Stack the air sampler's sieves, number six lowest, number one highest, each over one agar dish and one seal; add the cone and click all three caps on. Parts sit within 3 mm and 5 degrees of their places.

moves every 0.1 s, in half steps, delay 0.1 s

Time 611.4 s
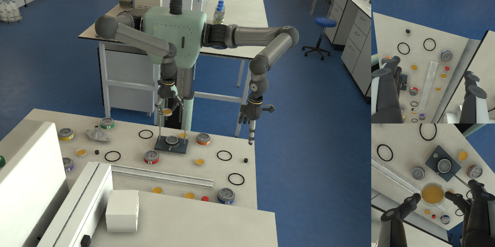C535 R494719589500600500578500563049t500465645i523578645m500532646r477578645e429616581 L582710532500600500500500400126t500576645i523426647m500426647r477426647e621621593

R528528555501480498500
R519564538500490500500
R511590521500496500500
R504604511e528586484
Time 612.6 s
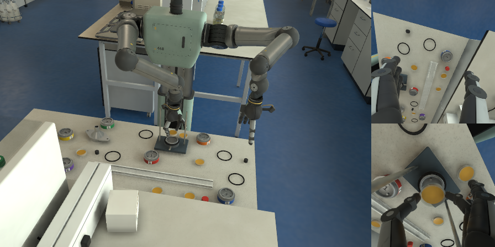C535 R501768600500600501569500572049t500465645i523578645m500532646r477578645e443656577 L582710532500600500500500400126t500576645i523426647m500426647r477426647e621622593

R498500503
hold
hold
hold
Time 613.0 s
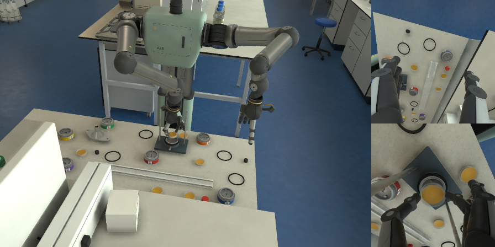C535 R500768600500600501569500572049t500465645i523578645m500532646r477578645e442657577 L582710532500600500500500400126t500576645i523426647m500426647r477426647e621622593

hold
R500500500
R501500498
hold
R499498502
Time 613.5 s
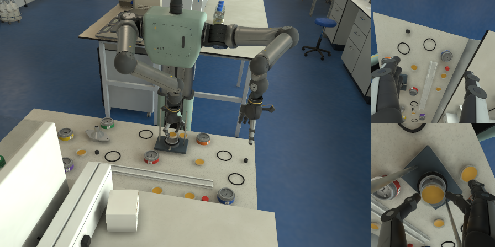C535 R501769600500600501569499572049t500465645i523578645m500532646r477578645e443657577 L582710532500600500500500400126t500576645i523426647m500426647r477426647e621622593

hold
hold
R496504502
R496512502
R498520503e496526505
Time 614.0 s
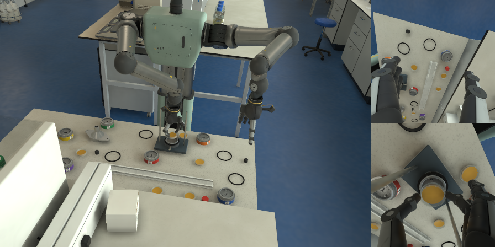C535 R500770600500600501569500572049t500465645i523578645m500532646r477578645e442658577 L582710532500600500500500400126t500576645i523426647m500426647r477426647e621622593

R499524504e491542508
R498522503e489536507
R496518502
hold
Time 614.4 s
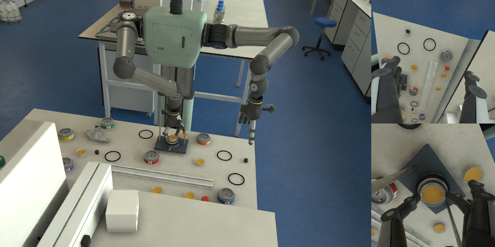C535 R500775600500600501569499572049t500465645i523578645m500532646r477578645e441665579 L582710532500600500500500400126t500576645i523426647m500426647r477426647e621622593

R499502502
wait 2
Rt500509498m500486497
R499500502t500504499m500495499
Rt500499500m500501500
R499496502
R500476503t500499500m500501500
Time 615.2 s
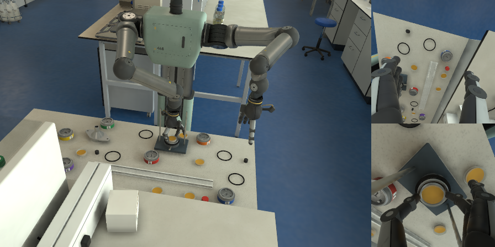C535 R500775600500600501569499572052t500464645i523578645m500533646r477578645e441665579 L582710532500600500500500400126t500576645i523426647m500426647r477426647e621622593

R500450503497500500500t500499500
R499424502t500497500m500502500
R498408503t500493500i500507496m500507500r500507496
R499398502i500514492m500507500r500514492
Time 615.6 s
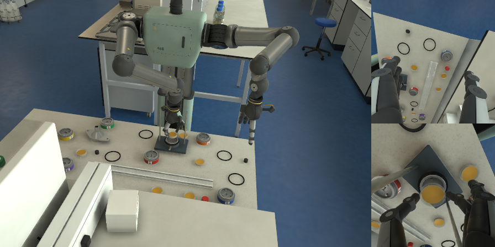C535 R501763600500600499569500572055t500462645i523578645m500534646r477578645e439655577 L582710532500600500500500400126t500576645i523426647m500426647r477426647e621622593

R499394502t500496500i500517490r500517490e501408493
R499394502i500516490r500516490e500394497
R499394502t500499500i500512491m500502500r500512491e492400504
R490398497502502501500t500495500i500507494m500505500r500507494e481396511
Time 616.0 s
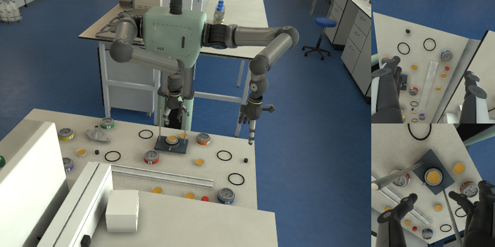C535 R500737600500600499569501572066t500457645i523598633m500541646r477598633e438634577 L582710532500600500500500400126t500576645i523426647m500426647r477426647e621622593

R475408493502504501500t500492500i500504496m500508500r500504496e465406516
R451426484500506500500t500489500m500511500e434432516
R427448476501506498500t500488500m500512500e413462520
R411472468503506500500t500488500m500511500e399480522
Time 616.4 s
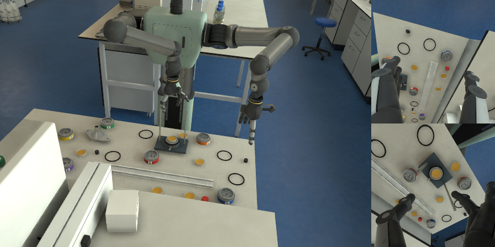C535 R493721597500600499572500570083t500449645i523602629m500550647r477602629e425619581 L582710532500600500500500400126t500576645i523426647m500426647r477426647e621622593

R400492465502508501500t500492500i500501500r500501500
R402510466499510502500
R402520466499510502500
R402528466500508500500
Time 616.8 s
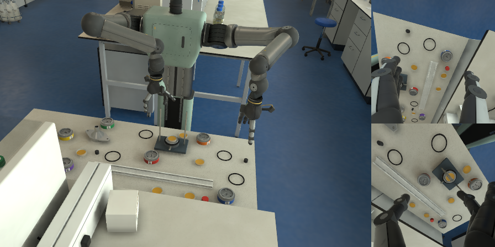C535 R472721589500600500576500565100t500441645i523603629m500558647r477603629e402620587 L582710532500600500499500400126t500576645i523426647m500426647r477426647e621622593

R404534467500508500500
R405538468499510502500e429524538
R406542467499510502500e436522539
R410544469499510502500e439538539
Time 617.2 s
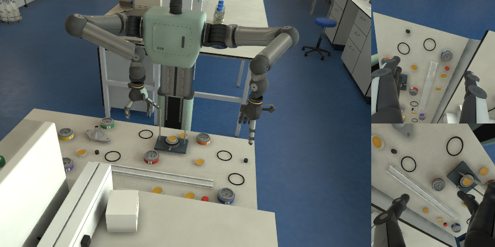C535 R451729581500600500580500560101t500440645i523603629m500558647r477603629e385625596 L582710532500600500500500400126t500576645i523426647m500426647r477426647e621622593

R410546469499510502500
R407546470500510500500
R405546468500510500500
R408546468499510502500
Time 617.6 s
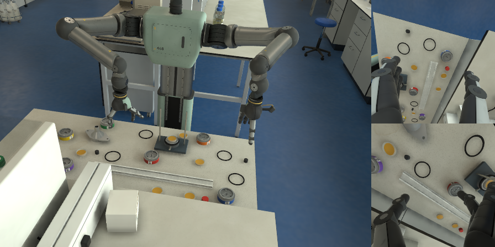C535 R431739573500600500584499554101t500440645i523603629m500558647r477603629e373634605 L582710532500600500500500400126t500576645i523426647m500426647r477426647e621622593

R408546468499510502500
R410544469499510502500
R411544468499510502500
R408546468500510500500
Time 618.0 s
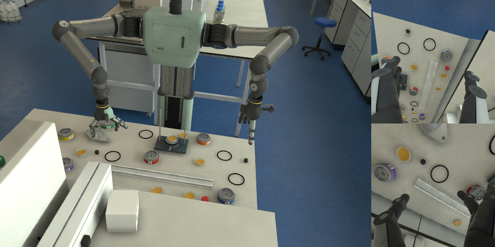C535 R411749565500600500588500547101t500440645i523603629m500558647r477603629e367639611 L582710532500600500500500400126t500576645i523426647m500426647r477426647e621622593

R409544467498510499500e486536514
R410544469497510500500e490542513
R411544471499508502500
R410546469499508502500
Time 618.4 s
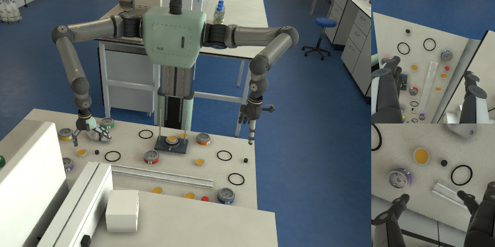C535 R392759558500600500591500541101t500440645i523603629m500558647r477603629e365647614 L582710532500600500500500400126t500576645i523426647m500426647r477426647e621622593

R412546466499508502500
R418544471499506502500
R430540476499504502500
R447536484
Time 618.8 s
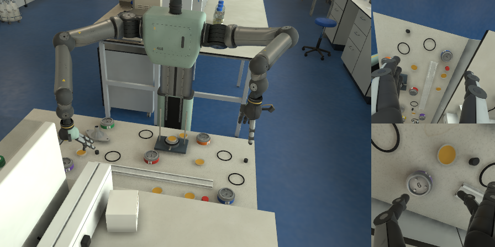C535 R373770550500600500593500536101t500440645i523603629m500558647r477603629e369654610 L582710532500600500500500400126t500576645i523426647m500426647r477426647e621622593

R469528491
R485514496
hold
R502498501
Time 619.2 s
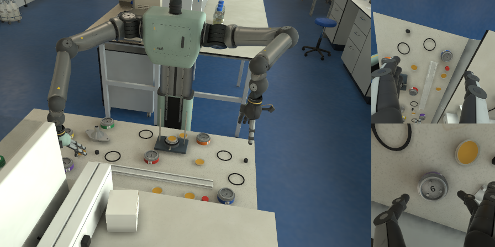C535 R367775548500600500594500535101t500440645i523603629m500558647r477603629e371657608 L582710532500600500500500400126t500576645i523426647m500426647r477426647e621622593

hold
hold
hold
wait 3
R500512503
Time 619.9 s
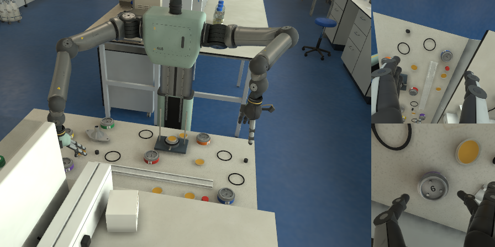C535 R367775548500600500594500535101t500440645i523603629m500558647r477603629e371657608 L582710532500600500500500400126t500576645i523426647m500426647r477426647e621622593

R500528500
R500540500
R499544502t500503500m500498500
R500532503t500506500m500495500
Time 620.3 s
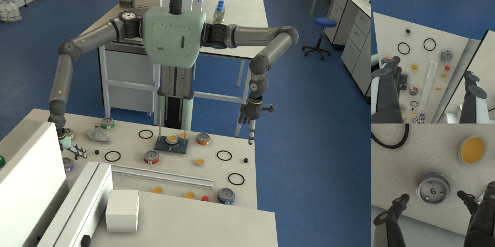C535 R367782547500600500594500535101t500440645i523603629m500558647r477603629e374663606 L582710532500600500500500400126t500576645i523426647m500426647r477426647e621622593

R500516503t500509500m500492500
Rt500510500m500490500
Rt500508500m500489500
Rt500506500m500488500
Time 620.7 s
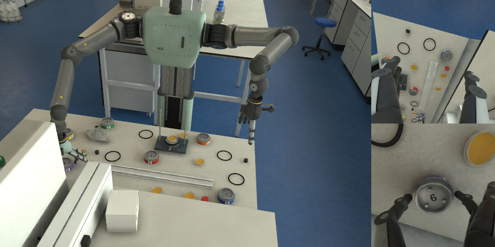C535 R367786548500600500594500535083t500449645i523603629m500549647r477603629e375665605 L582710532500600500500500400126t500576645i523426647m500426647r477426647e621622593

Rt500505500m500500501
Rt500498500i500499501m500494500r500499501
Rt500507500i500497503m500482498r500497503
Rt500514500i500494505m500469495r500494505
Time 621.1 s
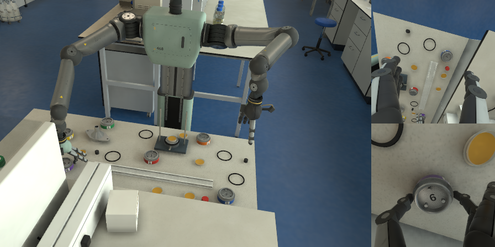C535 R367786548500600500594500535078t500449645i523602630m500545647r477602630e375665605 L582710532500600500500500400126t500576645i523426647m500426647r477426647e621622593

Rt500518499i500493506m500470495r500493506
R500494503t500524497i500493505m500468493r500493505
R506476505i500494505r500494505
R518454509500500497500i500493505r500493505
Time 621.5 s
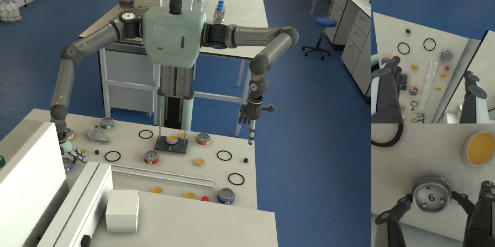C535 R368784548500600500594500535075t500450645i523594637m500543647r477594637e374663606 L582710532500600500500500400126t500576645i523426647m500426647r477426647e621622593

R540438517500498497500t500522498i500493504r500493504e475450516
R563434527500496500500
R581436533500494500500i500496503m500467493r500496503
R587442535501492498500i500494503r500494503
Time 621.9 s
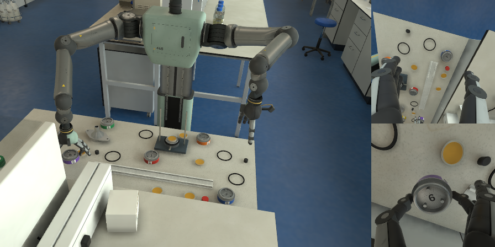C535 R380771553500600499593500538075t500450645i523587641m500543646r477587641e367653611 L582710533500600500500500400126t500576645i523426647m500426647r477426647e621622593

R590444535501492498500
R591446536501492498500i500499500r500499500
R590446535501490498500i500498501r500498501
R590446535500490500500i500496502r500496501e507474488
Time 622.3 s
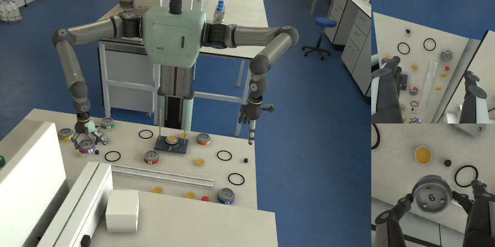C535 R400759560501600500590500544075t500450645i523583643m500543646r477583643e365647614 L582710532500600500500500400126t500576645i523426647m500426647r477426647e621622593

R590446535500490500500e512472481
R588446537501490498500e517476478 Le497500495
R590444535501490498500
R590444535501490498500
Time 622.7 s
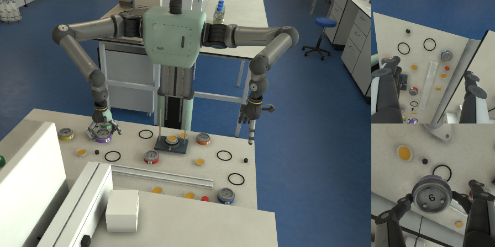C535 R419747568500600499586500551075t500450645i523578645m500543646r477578645e368641610 L582710532500600500500500400126t500576645i523426647m500426647r477426647e621622593

R590446535501490498500
R591446536501490498500
R591444536500490500500e550464453
R591444536500490500500e562442450 Le494492495
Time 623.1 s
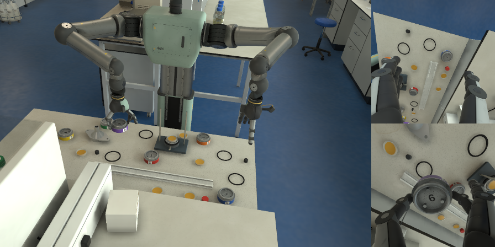C535 R439735576500600499582500557075t500450645i523578645m500543646r477578645e376635601 L582710532500600500500500400126t500576645i523426647m500426647r477426647e621622593

R588446537501490498500e566444455
R588446537501490498500e571442459
R590448538501492498500e582442460
R591452536500492500500e585450463
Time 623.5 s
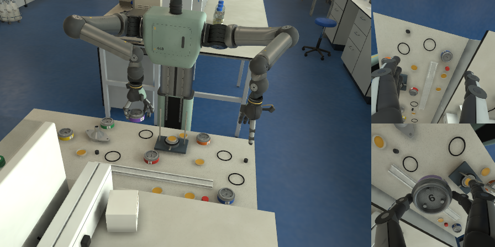C535 R459724583500600500578500563075t500450645i523578645m500543646r477578645e392622592 L582710532500600500500500400126t500576645i523426647m500426647r477426647e621621593

R594462539500490500500e585470463
R596470540501490498500e590480467
R597478541501492498500
R600486541501492498500
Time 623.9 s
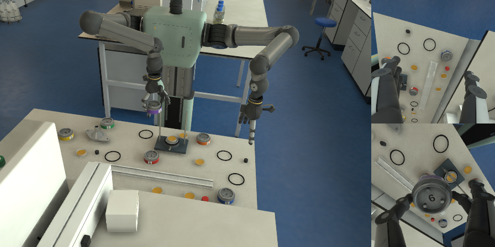C535 R481717592500600500573500568075t500450645i523578645m500543646r477578645e414616584 L582710532500600500500500400126t500576645i523426647m500426647r477426647e621621593

R596500540501492498500
R588516537498494499500
R562542528498496499500
R535566517e554544487
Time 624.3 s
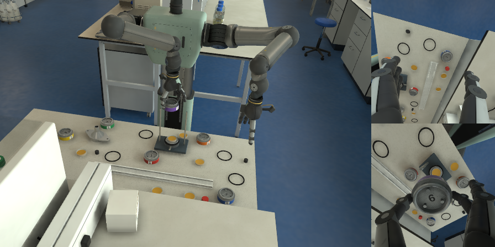C535 R499721599500600500570500572075t500450645i523578645m500543646r477578645e435620579 L583710532500600500500500400126t500576645i523426647m500426647r477426647e621621593

R511588509e536558487
R499602504e517582485
R496606502e511592489
R498606503e515582494
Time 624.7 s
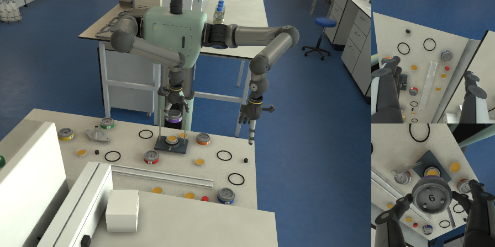C535 R501743600500600501570499572075t500450645i523578645m500543646r477578645e441637576 L582710532500600500500500400126t500576645i523426647m500426647r477426647e621621593

R498596503
R496586505
R496566505
R496542502
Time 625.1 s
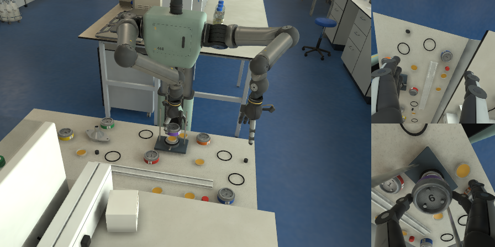C535 R501762600501600500570499572075t500450645i523578645m500543646r477578645e444650577 L582710532500600500500500400126t500576645i523426647m500426647r477426647e621621593

R496520502
R497504500
hold
hold
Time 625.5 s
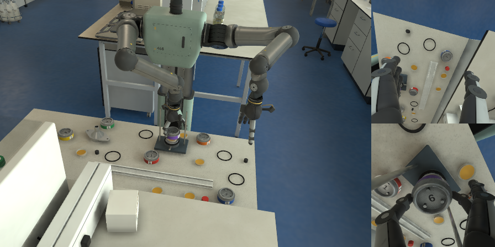C535 R501765600501600500570499572075t500450645i523578645m500543646r477578645e444653577 L582710532500600500500500400126t500576645i523426647m500426647r477426647e621621593

hold
hold
R498498503
R496498505
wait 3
